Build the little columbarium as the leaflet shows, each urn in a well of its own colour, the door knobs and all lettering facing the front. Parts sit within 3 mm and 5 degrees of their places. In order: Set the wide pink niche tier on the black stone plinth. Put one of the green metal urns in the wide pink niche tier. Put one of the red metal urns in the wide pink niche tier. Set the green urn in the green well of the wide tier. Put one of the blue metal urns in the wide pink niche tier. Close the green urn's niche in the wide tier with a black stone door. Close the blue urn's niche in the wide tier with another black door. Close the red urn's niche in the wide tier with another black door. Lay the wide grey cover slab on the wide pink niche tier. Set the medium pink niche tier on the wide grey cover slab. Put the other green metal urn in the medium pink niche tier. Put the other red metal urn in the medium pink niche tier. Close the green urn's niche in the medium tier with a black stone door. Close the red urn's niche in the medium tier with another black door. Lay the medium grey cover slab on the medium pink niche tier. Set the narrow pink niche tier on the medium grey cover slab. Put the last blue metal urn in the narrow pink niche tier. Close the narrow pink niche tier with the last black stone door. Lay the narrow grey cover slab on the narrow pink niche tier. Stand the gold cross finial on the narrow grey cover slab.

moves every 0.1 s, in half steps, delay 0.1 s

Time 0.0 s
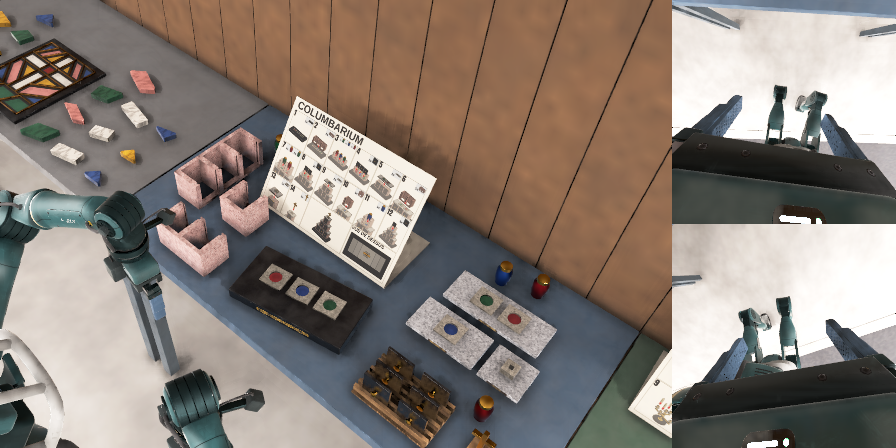C549 R461759350500600500563500422110e489738290 L422756428500600500563500422110e360736454

hold
B504500501
B513501505
B525502510
B537504515
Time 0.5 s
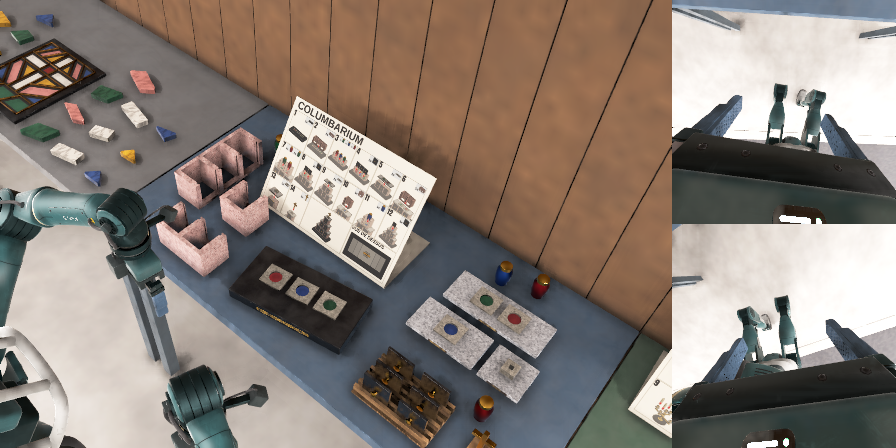C549 R463758353500600500564500423110e491738292 L423756430500600500564500423110e361736456

B547505518
B556505521
B560505523
B563506525
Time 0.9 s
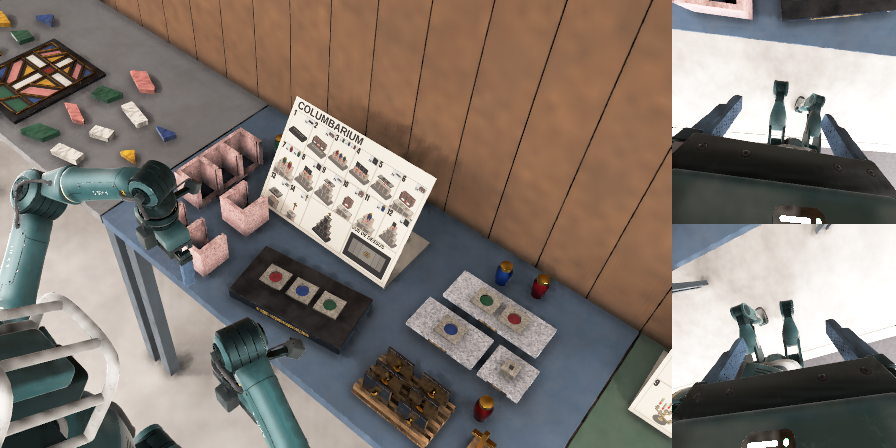C549 R477759374500600500568500427110e506738312 L433756448500600500568500427110e369736469

B562506524
B560506523
B554506521
B547505519
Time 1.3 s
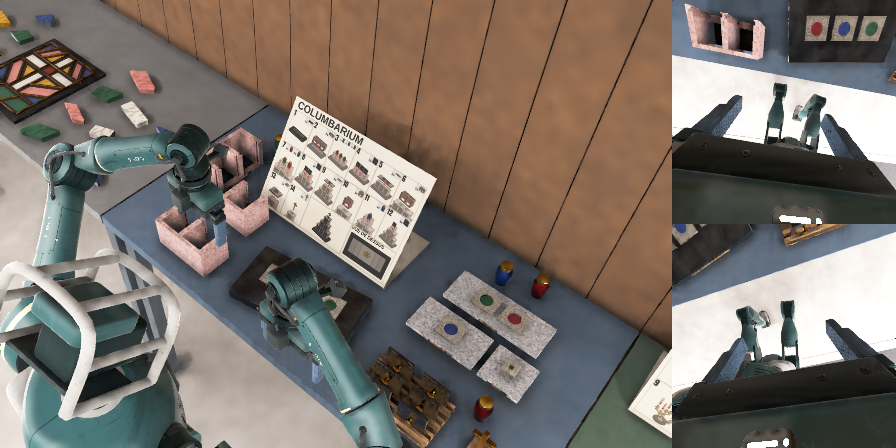C549 R494759401500600500573500432110e527738341 L444756472500600500573500432110e378736487

B536503515
B525502510
B512501504
hold
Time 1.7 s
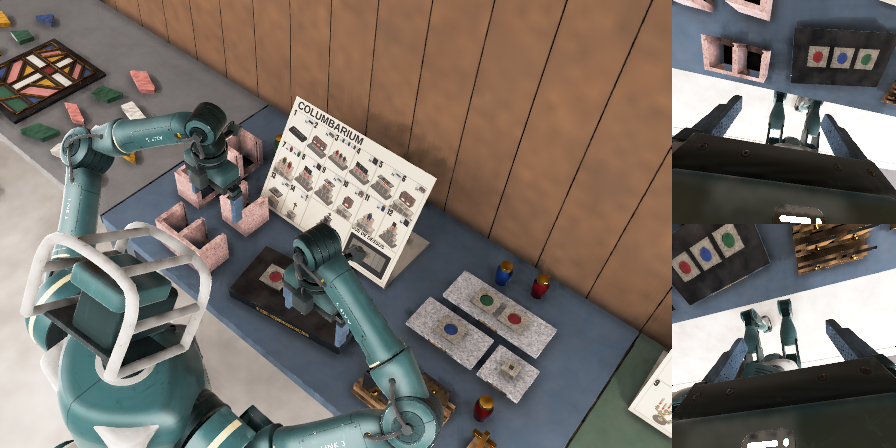C549 R501759416500600500576500435110e539738361 L449756485500600500576500435110e383736499

hold
hold
hold
hold
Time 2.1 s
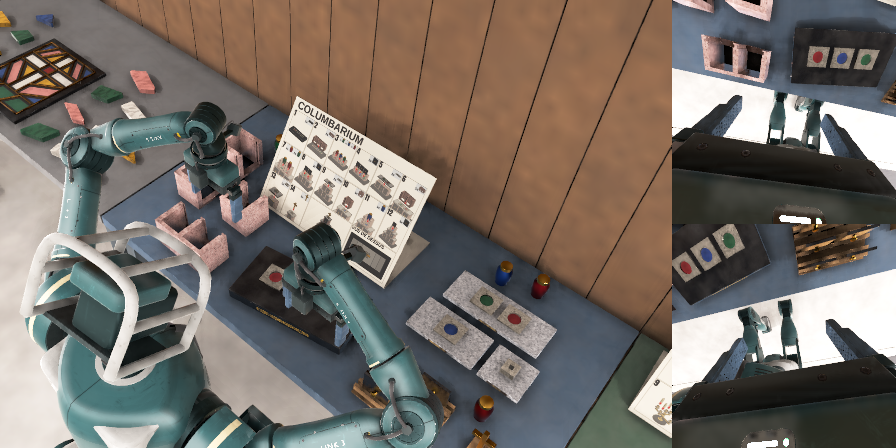C549 R501759416500600500576500435110e539738361 L449756485500600500576500435110e383736500

hold
B501501499
B505505493
B514511483
B524519473
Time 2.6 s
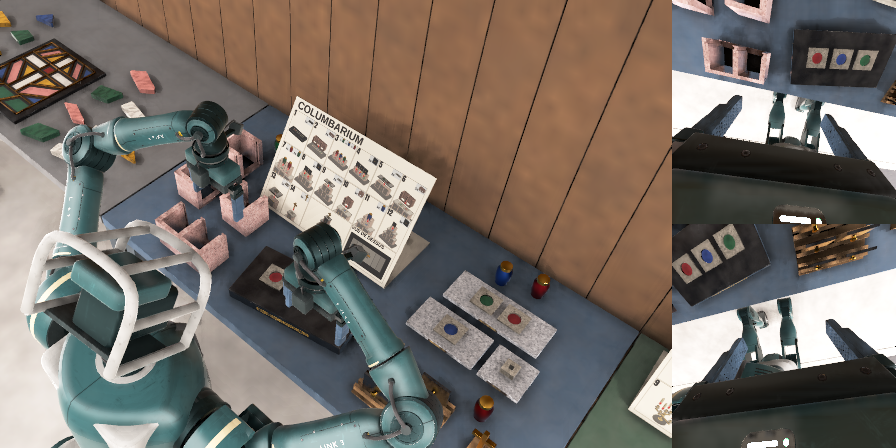C549 R501759416500600500575500434110e539738361 L450756486500600500575500434110e384736501

B532525464
B537528458
B540530455
B539530456
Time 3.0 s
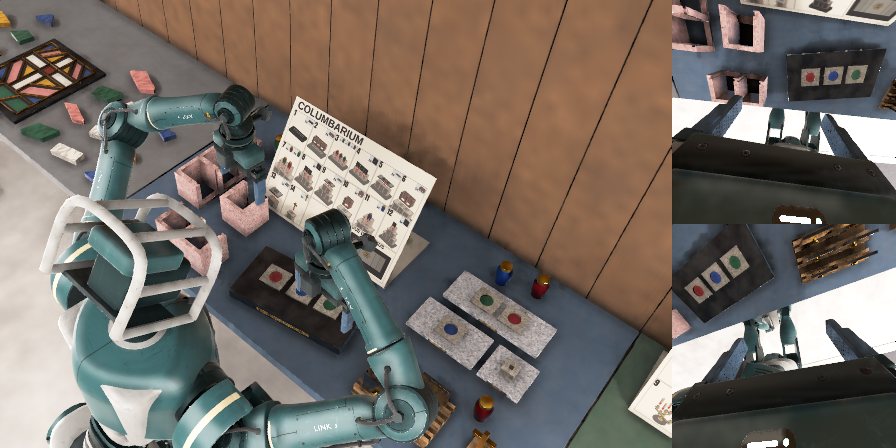C549 R506759425500600500567500426110e537738365 L463756500500600500567500426110e397736520

B535527459
B530523464
B522517474
B514511484
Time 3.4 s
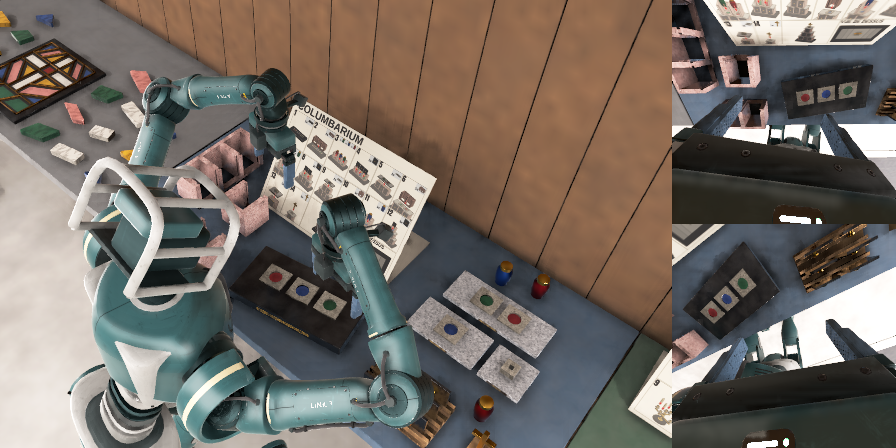C549 R511759433500600500558500418110e535738370 L478756513500600500558500418110e416736541

hold
hold
hold
hold
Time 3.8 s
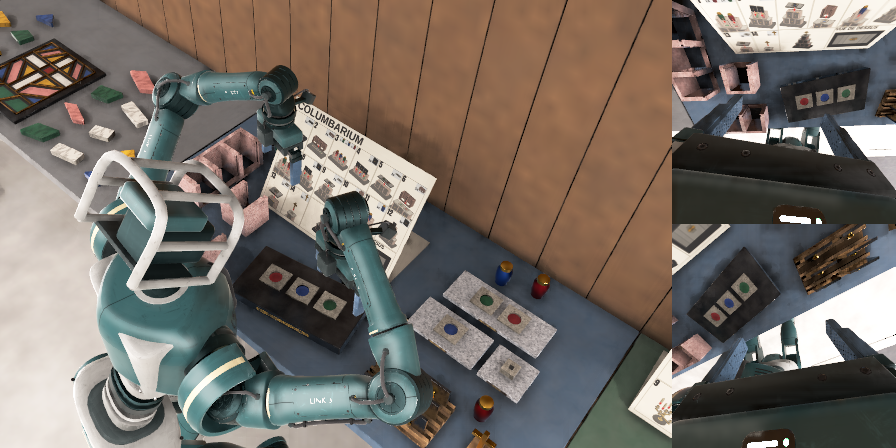C549 R512759434500600500556500417110e535738371 L480756514500600500556500417110e421736546

hold
hold
L496504504500496500500
L491508512500490500500e482496503
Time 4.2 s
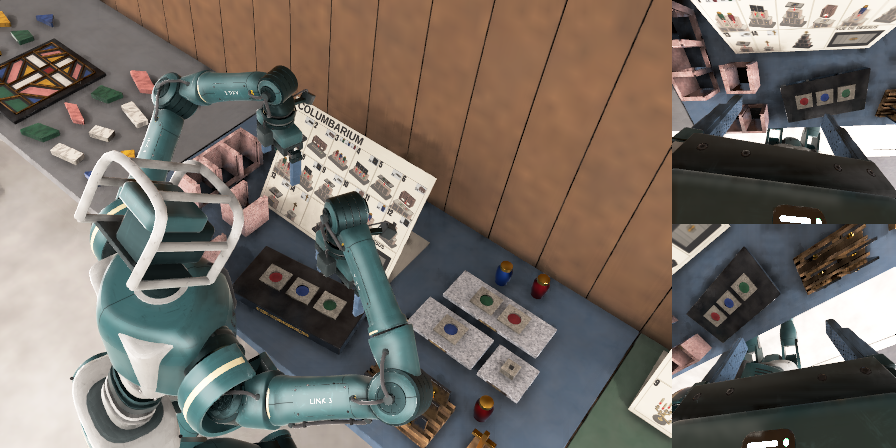C549 R512759434500600500556500417110e535738371 L480756514500600500556500417110e421736546

L485514521500482500500e466492504
L479516527500476500500e456492504
L474520533500472500500e450496505
L472520533500470500500e450498505
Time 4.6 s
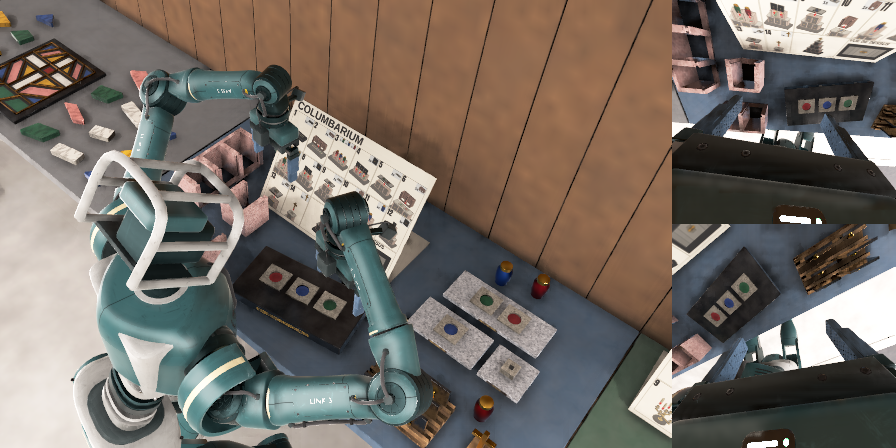C549 R512759434500600500556500417110e535738371 L476760519500600500568500427110e414735547

L472520535500468500500e452500503
L472522535500468500500
L472522533500470500500
L472522533500470500500
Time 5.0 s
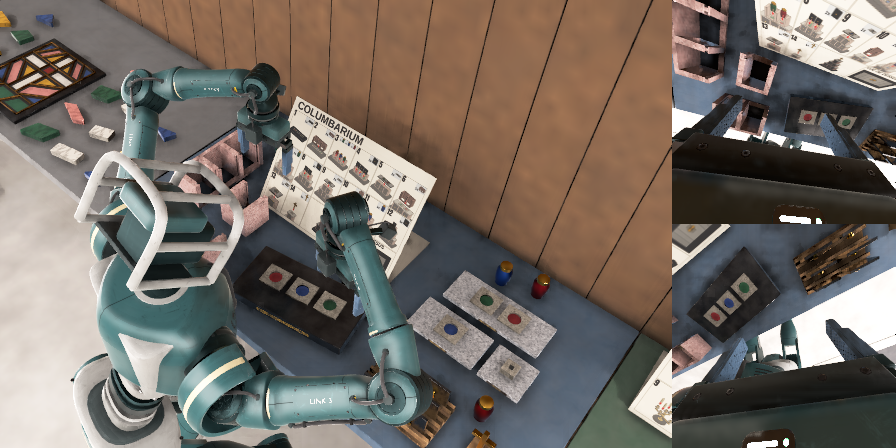C549 R512759434500600500556500417110e535739371 L470764527500600500584500445110e404736548

L472524535500468500500
L472524537500468500500
L472522537500470500500e464516504
L472522535500470502500
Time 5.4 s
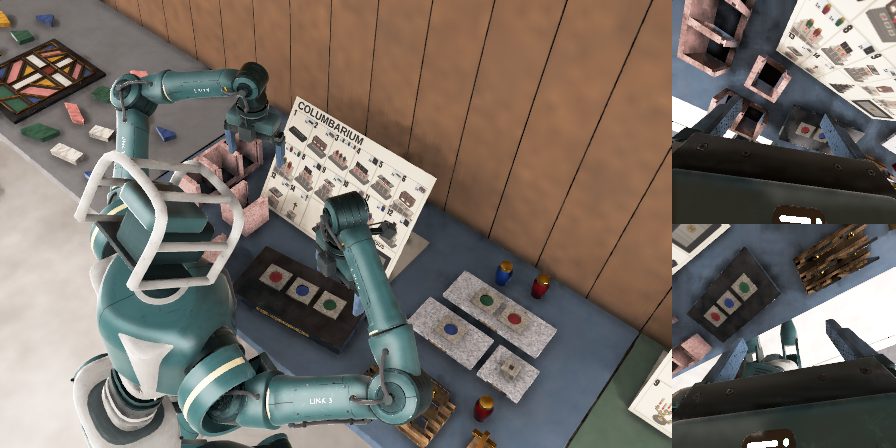C549 R512759434500600500556500417110e535738371 L464770534500600500594500467110e396741550

L472520533500468500500
L474520535502468500500
L474520535502470500500
L474522537500470500500
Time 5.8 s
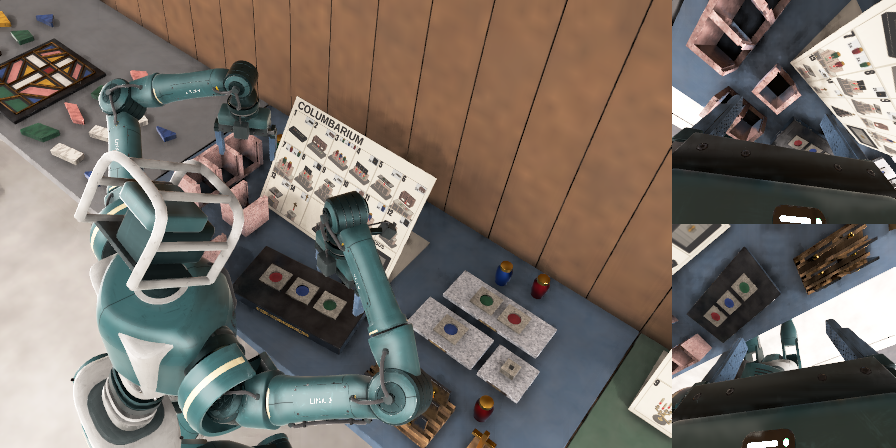C549 R512759434500600500556500417110e535738371 L458774542500600500599500490110e389745551

L472522537500468500500
L472522535500468500500
L472524535500470502500
L472524535500470502500
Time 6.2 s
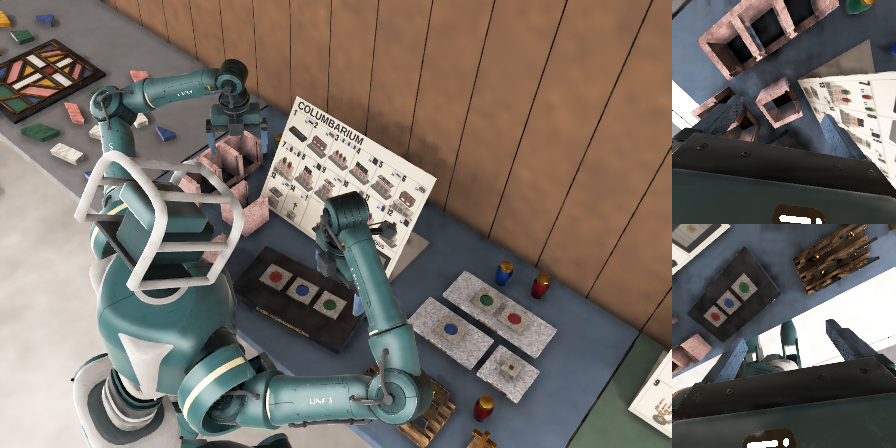C549 R512759434500600500556500417110e535738371 L451779550500600500599500514110e382751552

L474520535500468500500
L474520535500468500500
L472522537500468500500
L472522537500470500500
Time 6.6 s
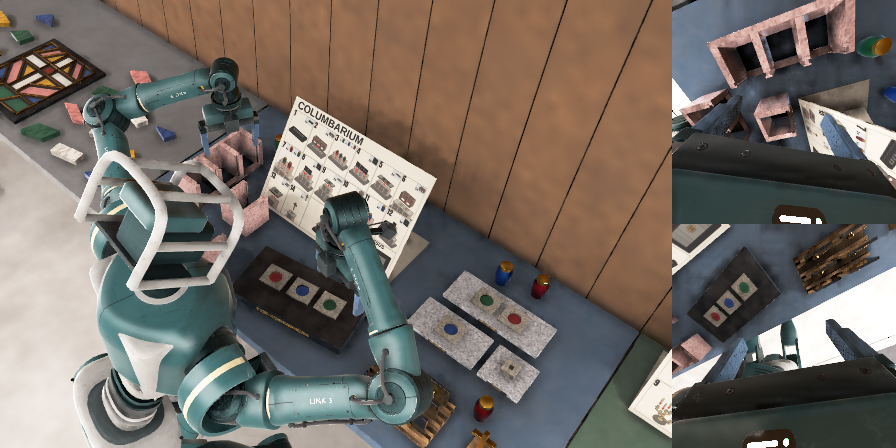C549 R512759434500600500556500417110e535738371 L446784557500600500593500537110e377757552

L472522537500470500500
L474522537502470500500
L472522535502468500500
L472522533500468500500
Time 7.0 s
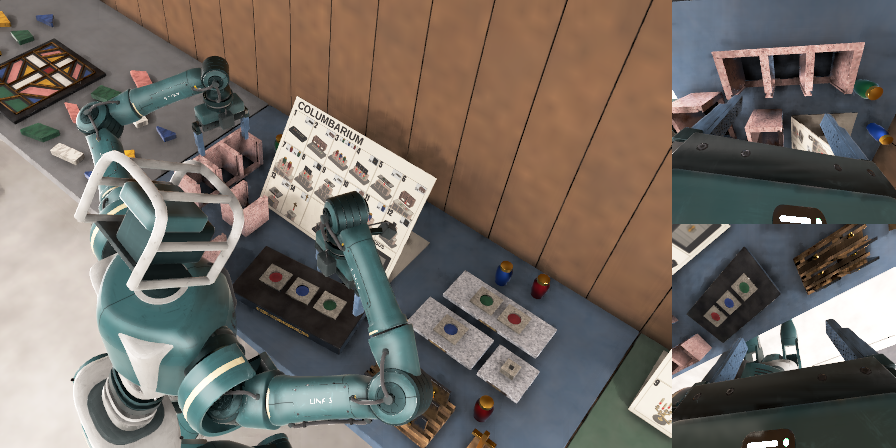C549 R512759434500600500556500417110e535738371 L439789565500600500582500557110e372762551

L474522531500470500500
L476518529500474500500
L483514521500482500500
L489510513500488500500
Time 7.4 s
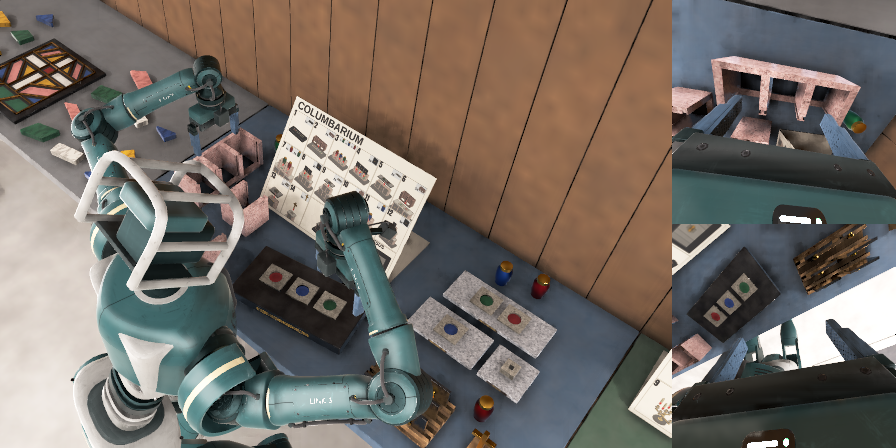C549 R512759434500600500556500417110e535738371 L434793572500600500568500574110e368766549

L496504506
L498502502502498500500
L500500500
hold
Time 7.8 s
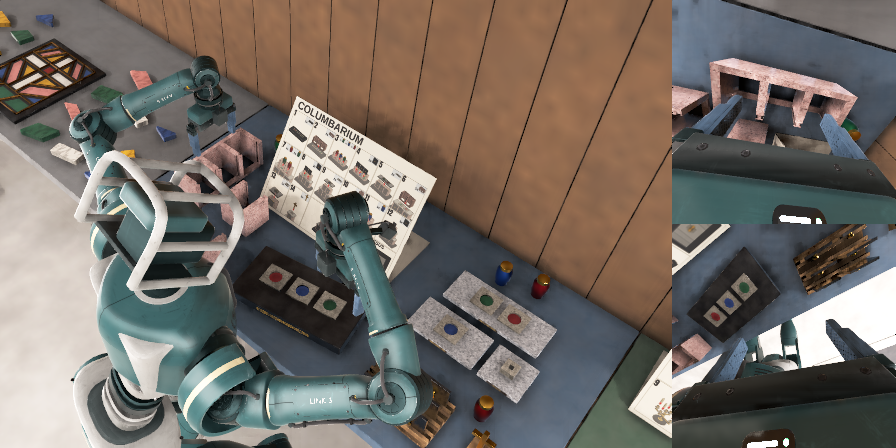C549 R512759434500600500556500417110e535738371 L433794573500600500565500576110e367767549

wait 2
L500506500
L500516502
L500530502
L500540500
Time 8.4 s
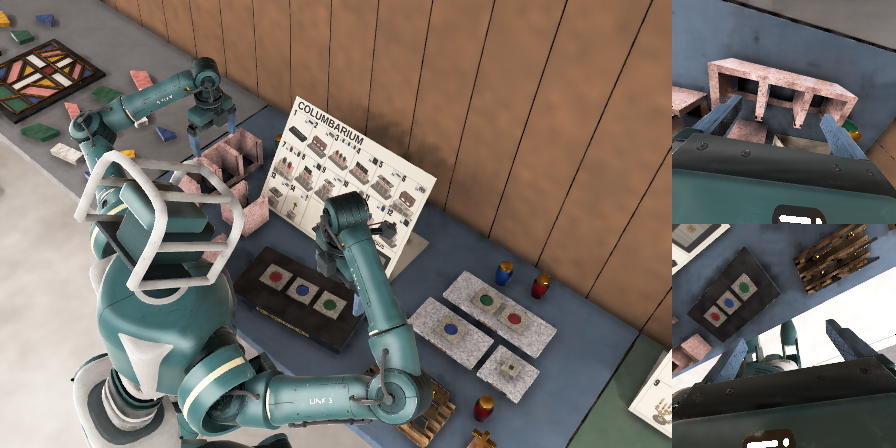C549 R512759434500600500556500417110e535738371 L433796573500600500565499576110e367768549

L500546500
L500548500498500502500
L500548500
L500544500
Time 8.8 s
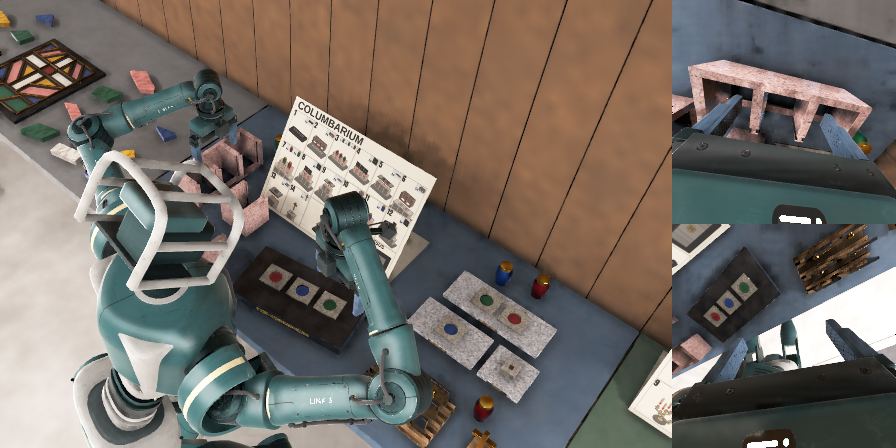C549 R512759434500600500556500417110e535738371 L433805573500600500565500576110e365770548

L500532500
L500520500
hold
L500502498
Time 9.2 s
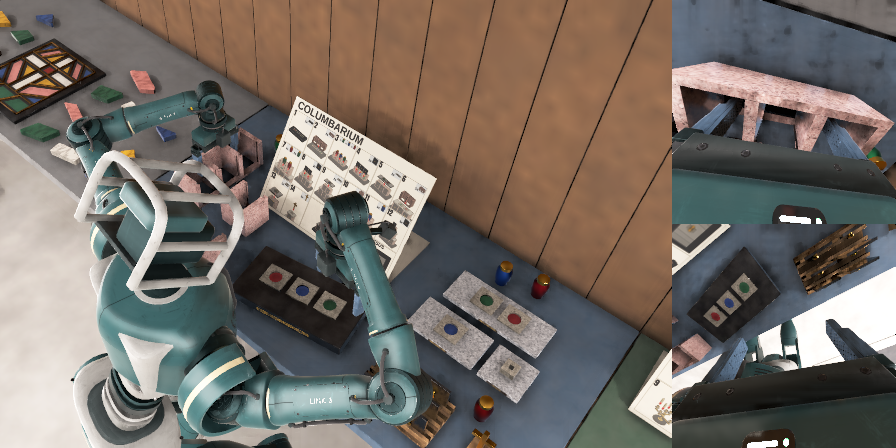C549 R512759434500600500556500417110e535738371 L433813573499600499565501576110e364772548

L500500500500500500465
L500500500
hold
hold
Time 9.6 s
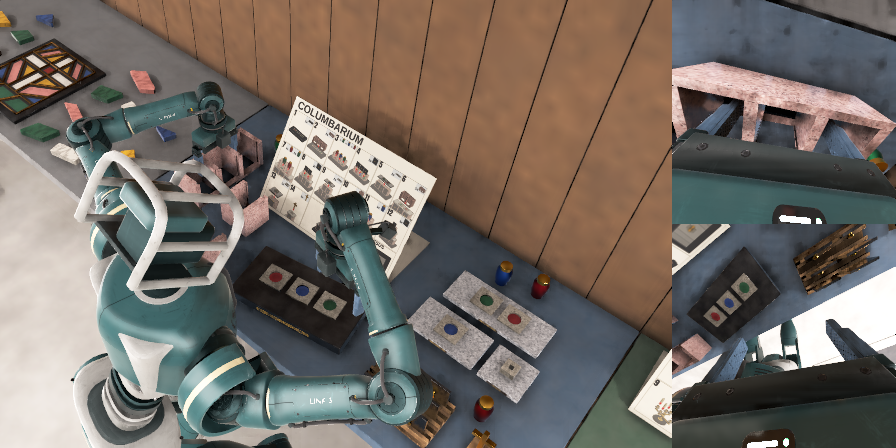C549 R512759434500600500556500417110e535738371 L433813573499600499565501576100e364772548

hold
hold
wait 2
R506502496 L500490500
R514504493500502500494 L500476500
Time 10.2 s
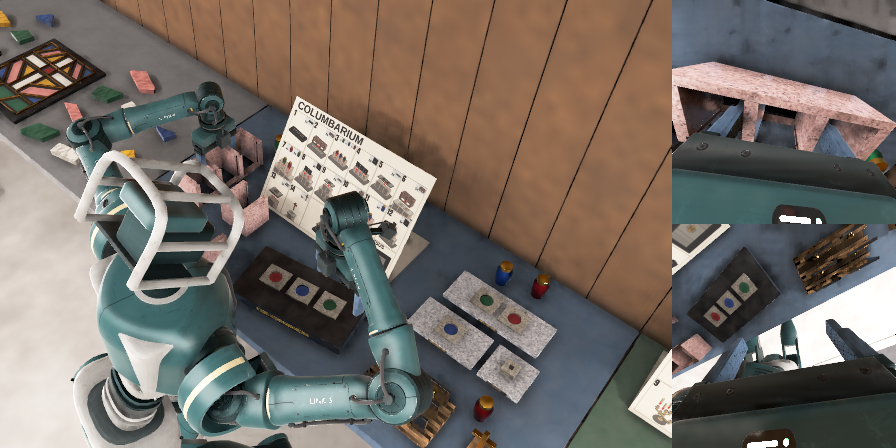C549 R512759434500600500556500417110e535738371 L433813573499600500565501576088e364772548

R529504488500504500500e495502478 L500452500
R541506482500506500492 L504428498502500498500
R545508478500506500500e494506468 L504418498
R549512479500506500495e494504466 L502406498
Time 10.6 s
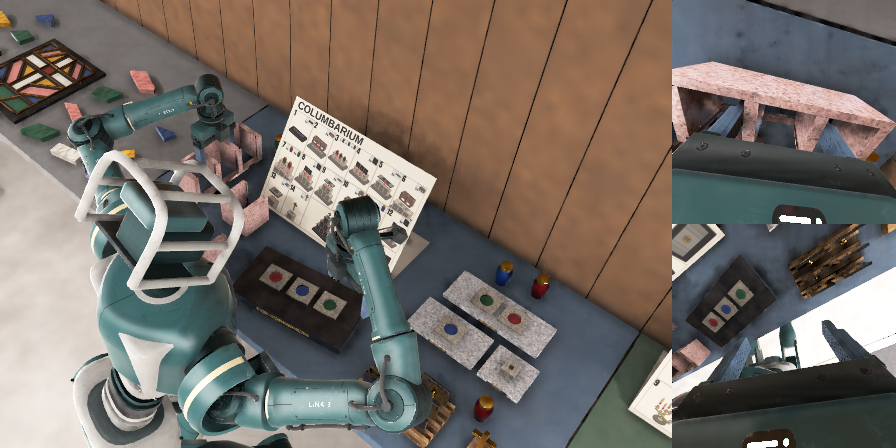C549 R518760432500600500554500416100e535740368 L433806573499600499565501576088e365770548

R551510479502508500500 L502404498
R553510477500508500495e496508472 L505414490502504498500
R551512477500506498500 L510438470502512500500
R549510479500506498496e493508478 L515454451500520500500e506474498
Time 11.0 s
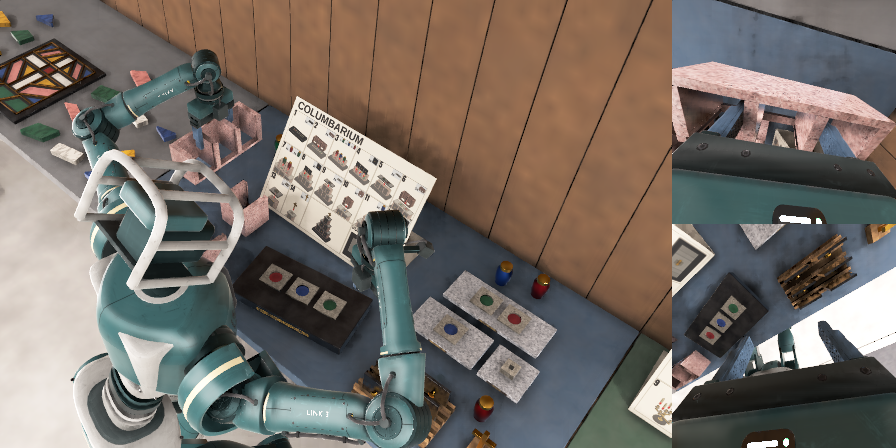C549 R529762428499600500549500413090e533741361 L433788573500600500566500575088e369765550

R549510479500506500500 L521470437500526500500
R551510479500508500495e497508484 L524482431500528500500
R551512479500508498500 L524490429500528500500
R549510477500506498495e497506484 L522494429500528500500
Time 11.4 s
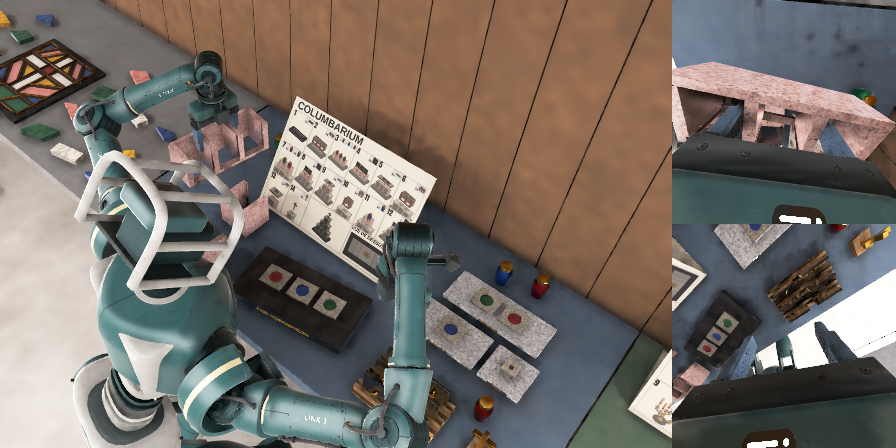C549 R540764423499600500545500411081e533743357 L438783560500600500578500562088e371761550

R549510475500506500500e493500484 L522492427500528500500
R549512477500506500496e491498485 L522490429500528500500
R549516479500506500500e493498488 L522490429500528500500e516474501
R549516479500506498496e493496490 L524492429500528500500
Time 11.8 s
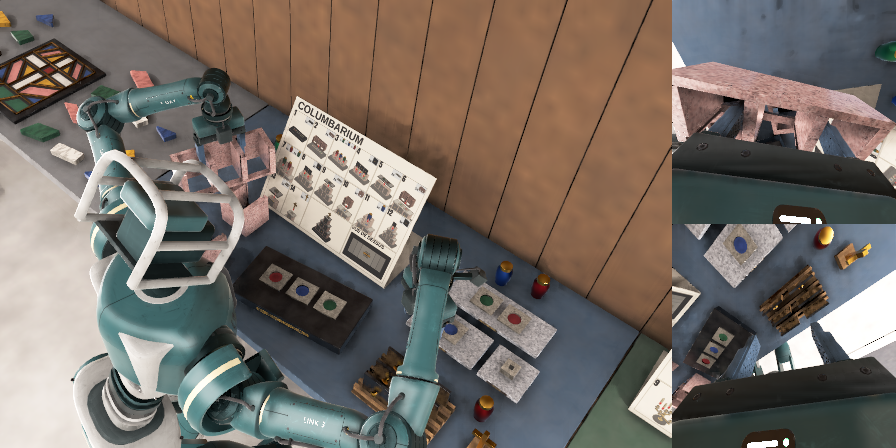C549 R551767418499600500541500409072e531744354 L442783545500600500590500544088e374757551

R547518479500506498500e493496490 L526492431500528500500
R547522481500504500496e494498492 L526492429498530500500
R545526480500504500500 L530492430498528498500
R543528482500502498497 L534492432500526500500
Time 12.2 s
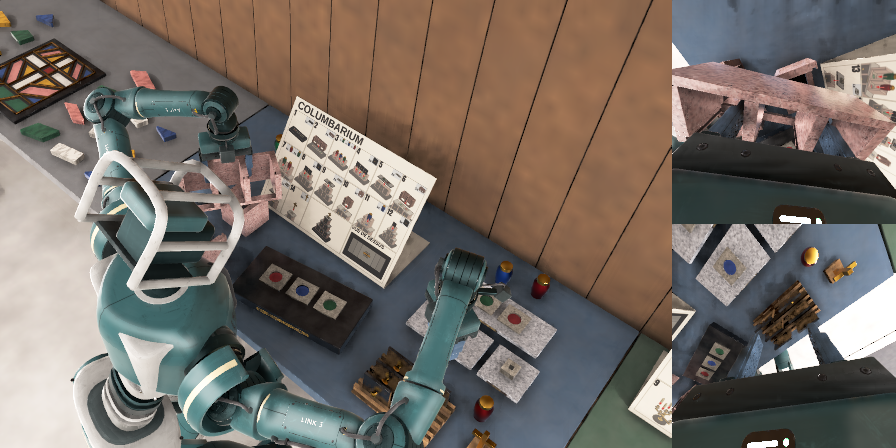C549 R562771414499600500537500407064e530743352 L448783530500600500597500523088e380751551

R543530482500502498500 L538492434500526500500e552454495
R543530482500502500497 L542494434500526500500
R543530482500502500500 L545494438500524500500
R543530482500502500496 L549494443500524500500e567460488
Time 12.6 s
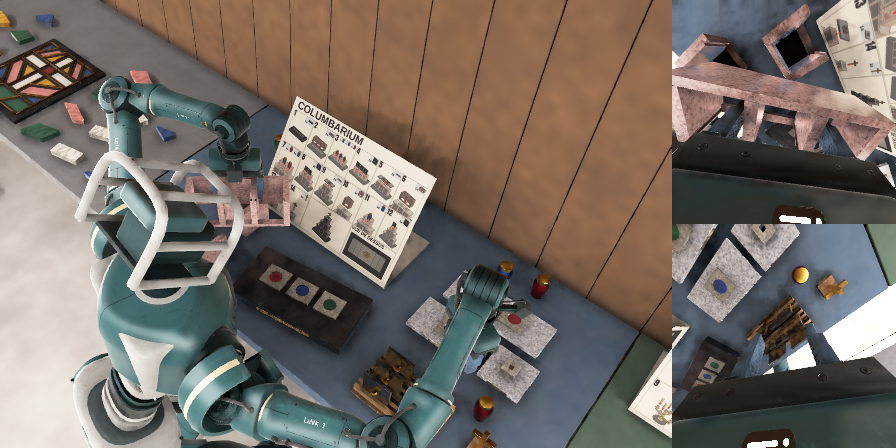C549 R572777410499600500535500406058e531746352 L456784515500600500600500503088e391742550

R541530482 L551494445498522498500
R541530480500502498497 L551494443498522498500e569466482
R539528480500504498500 L553492445500520498500
R537524482 L557490445500520500500e576470472
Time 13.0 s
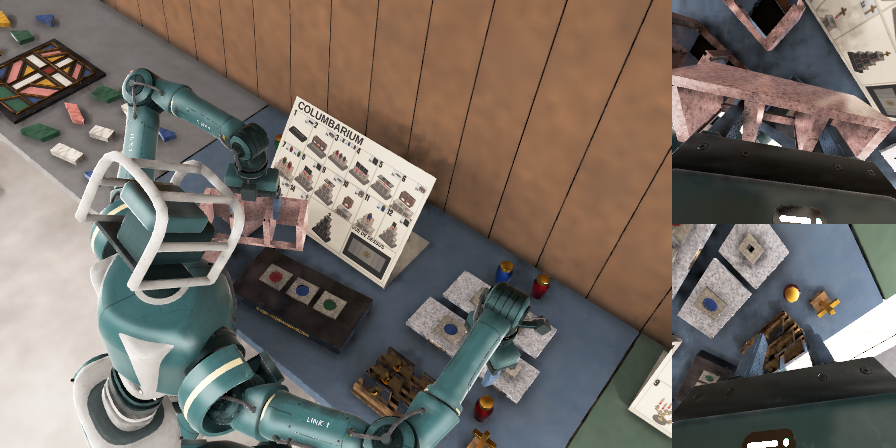C549 R581784407499600500534500406051e533749353 L466784502500600500599500485088e406734547

R529518488 L557492447500520500500
R518512493 L557492447500522498500
L555494449500522498500e566486468
L555494451498520498500
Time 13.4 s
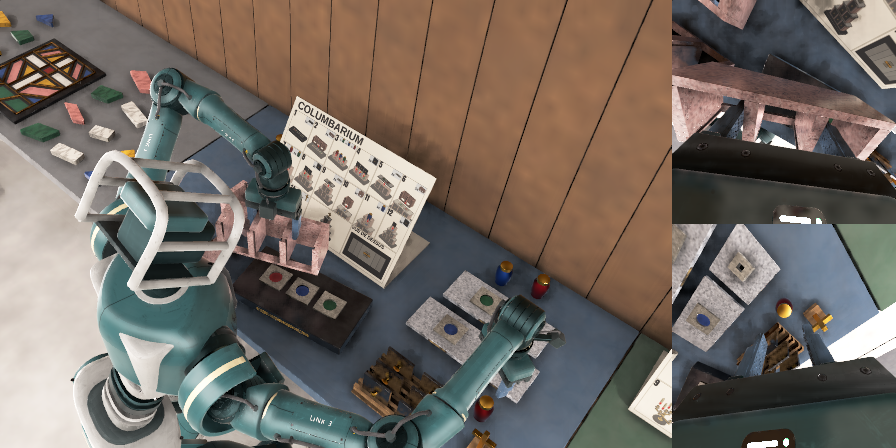C549 R587788404500600500533500406051e534750354 L479785490499600501595501469088e423729541

L555496451498520498500e562494463
L553502451500520498500
L542522458500516500500
L532542470500512500500e545514480
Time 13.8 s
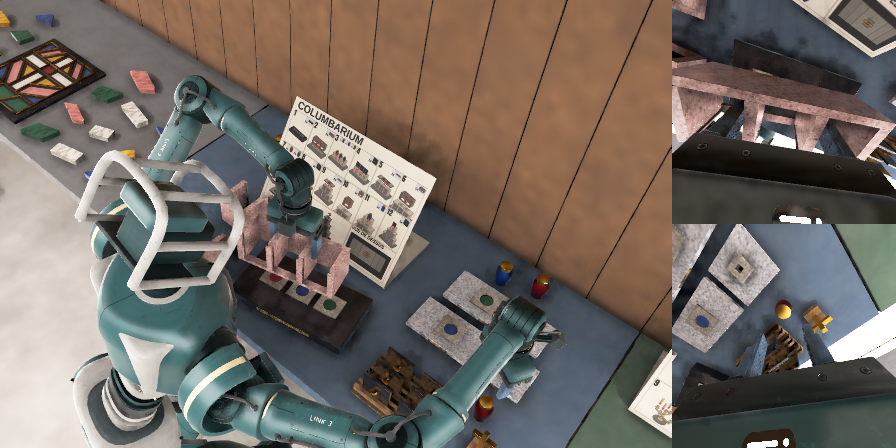C549 R588789404500600500533500406051e534750354 L490786480500600500589500454088e438728533

L515554487
L504554496
L498540502e508516504
L498520502
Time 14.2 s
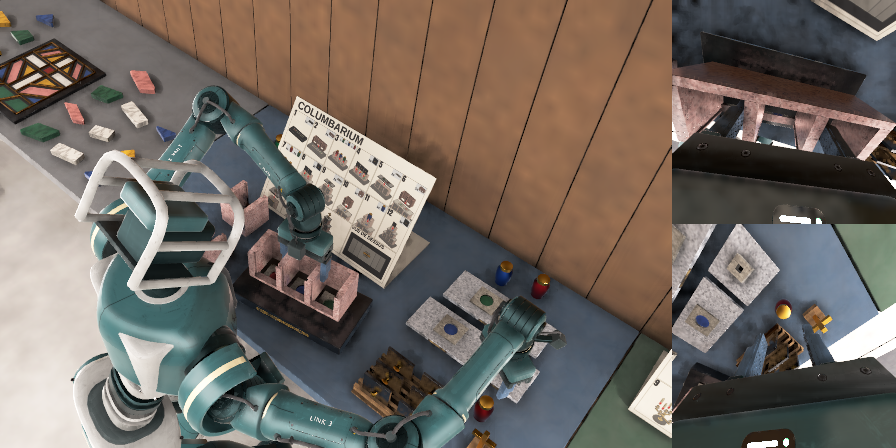C549 R588788404500600500533500406051e534750354 L495799475500600500586500449088e445733531

R500498498 L500502500
hold
hold
L498490500
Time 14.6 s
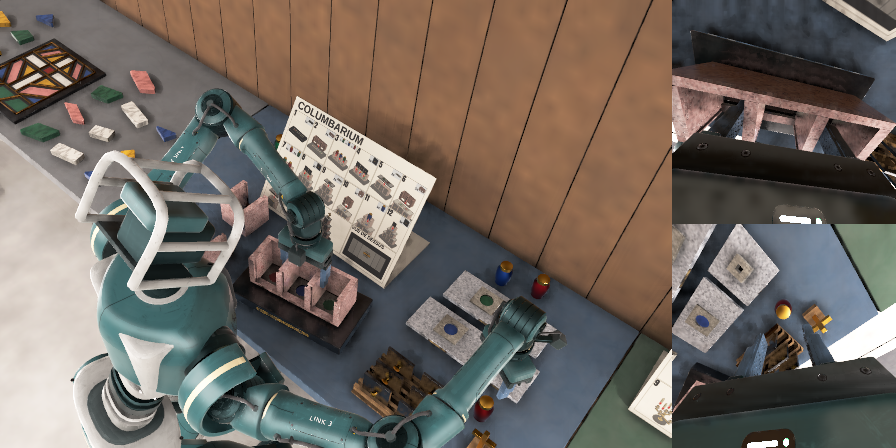C549 R588788404500600500533500406051e534750354 L495803475500600500586500450088e446734531

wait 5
L498492500
hold
L496494502
L496496504
L498496504
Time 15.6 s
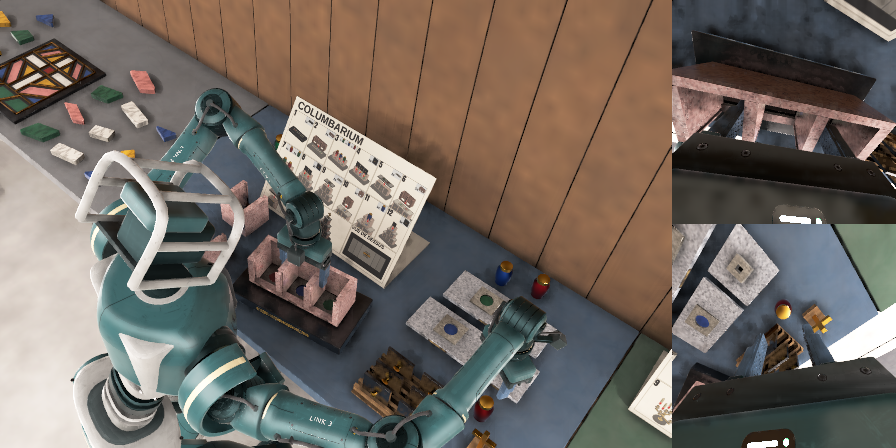C549 R588788404500600500533500406051e534750354 L494803476500600500586500450088e446734531

L500496502
R498498498 L500496500
L498496500
L498496500500502500500
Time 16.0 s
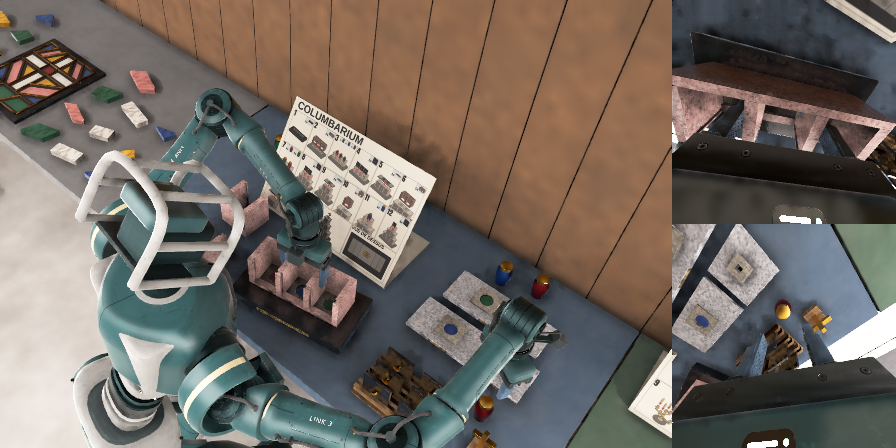C549 R588788403500600500533500406051e534750354 L494804476500600500586500450088e446735532

L498496500
L498498500500500500500
L498498500
L498498500e500496498
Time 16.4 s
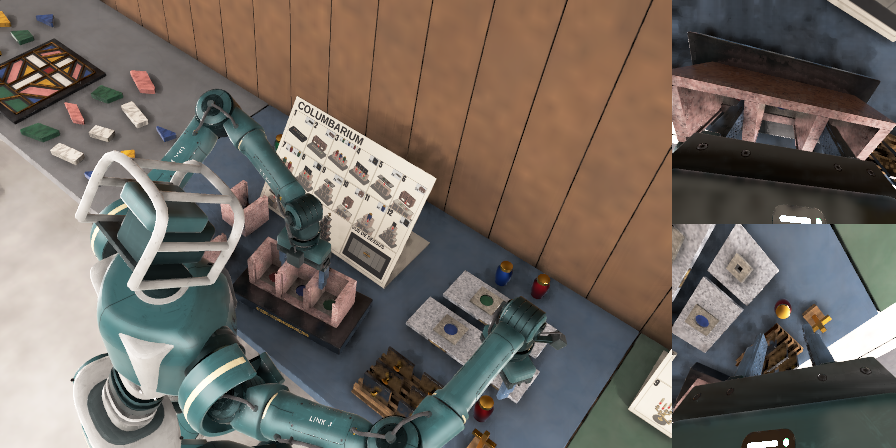C549 R588788403500600500533500406051e534750354 L494805476500600500586500449088e446735532

L498500500
L498502500
L500492500
L498492500
hold
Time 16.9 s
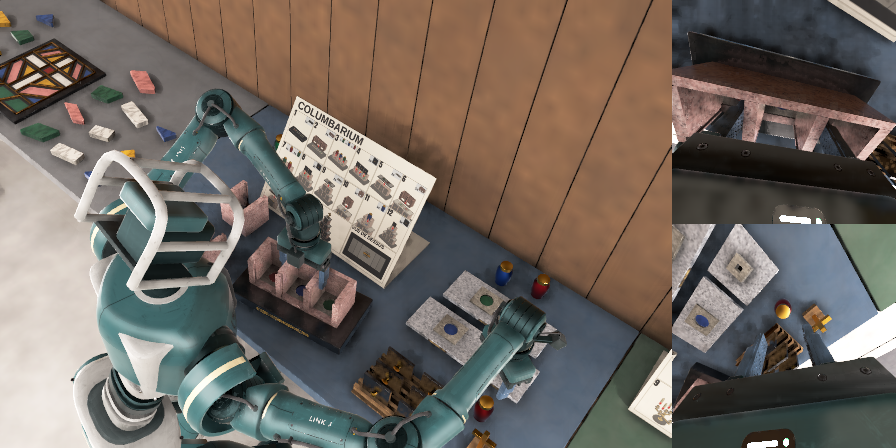C549 R588788403500600500533500406051e534750354 L494805476500600500586500449088e446735532

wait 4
L498492498
hold
L500494498
L500496498
L500498498
L500502498
hold
L500492500
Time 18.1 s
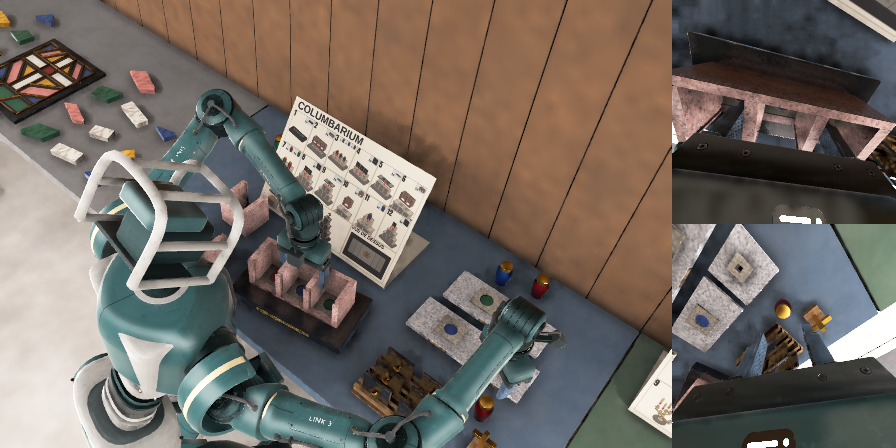C549 R587788403500600500533500406051e534750354 L494805476500600500586500449088e446735532

hold
L500492498
hold
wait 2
L500500498500500500518
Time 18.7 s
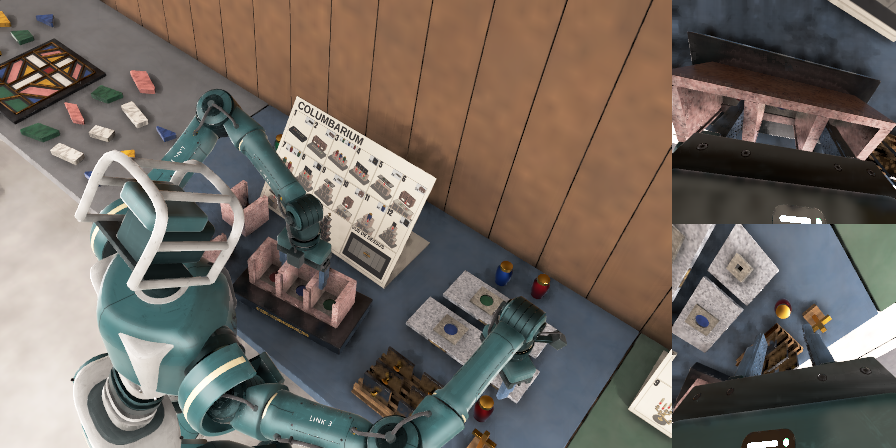C549 R588788403500600500533500406051e534750354 L494805476500600500586500449088e446735532

hold
hold
hold
L500500502
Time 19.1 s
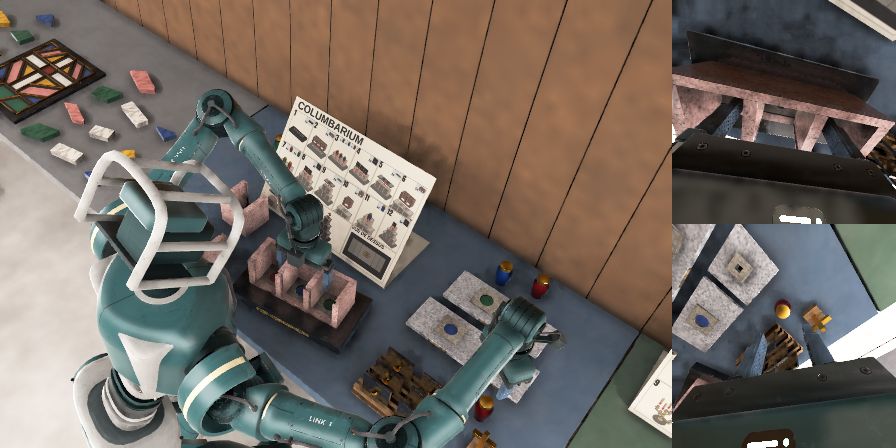C549 R587788403500600500533500406051e534750354 L494805476500600500586500449106e446735532

L500490500
L498476500
L498456502
L500440502
